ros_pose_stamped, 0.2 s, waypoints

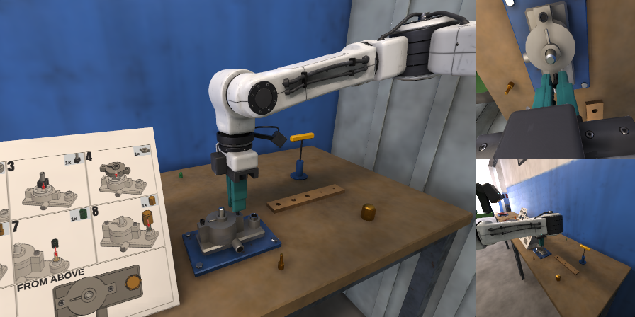R 754 239 98, -1 0 -100, 99 10 -1, 9. Base. Camera 356 364 364, 88 -29 -37, -31 -95 -2
pose: {position: {x: 0.7541, y: 0.2392, z: 0.0983}, orientation: {x: -0.670, y: -0.743, z: 0.002, w: 0.002}}
gripper: {position: 0.0091}
base: {forward: 0.0000, left: 0.0000, turn_left: 0.000}

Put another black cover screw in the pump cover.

pose: {position: {x: 0.7540, y: 0.2393, z: 0.0950}, orientation: {x: -0.670, y: -0.743, z: 0.002, w: 0.001}}
gripper: {position: 0.0001}
